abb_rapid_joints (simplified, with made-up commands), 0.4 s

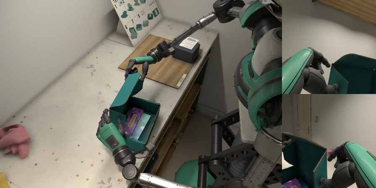R joints 56 64 -86 100 30 19 71, 496 -114 165, 15 78 -61, 80 26 53, 30, tips 14 16 124, 15 77 126, 7 44 74, -10 40 66, -21 39 59. L joints 7 24 -10 87 137 -44 -67, 515 118 185, 28 -93 -24, -69 -2 -72, 30, tips 15 -15 124, 15 -76 125, 6 -43 74, -9 -40 66, -22 -39 60. Torso joints 333. Base. Camera 297 708 906, 14 -70 -70, -98 -22 2
T_ROB_R: MoveAbsJ [56.3,64.1,-85.6,100.4,29.9,18.6,71.3], v10, fine, tool0;
T_ROB_R: g_MoveTo 29.6;
T_ROB_R: Set_thumb [14.0,15.6,124.4];
T_ROB_R: Set_index [15.0,76.7,125.6];
T_ROB_R: Set_middle [6.6,43.7,74.0];
T_ROB_R: Set_ring [-9.5,39.9,65.8];
T_ROB_R: Set_little [-21.5,38.9,59.5];
T_ROB_L: MoveAbsJ [7.0,23.6,-9.8,86.8,137.4,-43.9,-67.2], v10, fine, tool0;
T_ROB_L: g_MoveTo 29.6;
T_ROB_L: Set_thumb [15.3,-15.2,124.3];
T_ROB_L: Set_index [14.8,-76.2,125.4];
T_ROB_L: Set_middle [6.4,-43.4,73.9];
T_ROB_L: Set_ring [-9.4,-40.1,65.8];
T_ROB_L: Set_little [-21.5,-39.3,59.6];
Set_torso [332.6];
Set_base [0.0,0.0,0.0];

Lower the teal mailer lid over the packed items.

T_ROB_R: MoveAbsJ [59.8,63.7,-88.6,101.9,29.9,13.6,76.4], v40, fine, tool0;
T_ROB_R: g_MoveTo 27.2;
T_ROB_R: Set_thumb [17.1,18.1,124.4];
T_ROB_R: Set_index [15.0,76.8,125.7];
T_ROB_R: Set_middle [6.6,43.8,74.1];
T_ROB_R: Set_ring [-9.5,39.8,65.8];
T_ROB_R: Set_little [-21.2,38.9,59.1];
T_ROB_L: MoveAbsJ [14.5,30.0,-15.8,83.7,133.2,-48.7,-61.0], v80, fine, tool0;
T_ROB_L: g_MoveTo 28.4;
T_ROB_L: Set_thumb [16.2,-16.0,124.4];
T_ROB_L: Set_middle [6.3,-43.4,74.0];
T_ROB_L: Set_ring [-9.4,-40.1,65.9];
T_ROB_L: Set_little [-21.4,-39.4,59.6];
Set_base [0.0,-0.1,0.0];
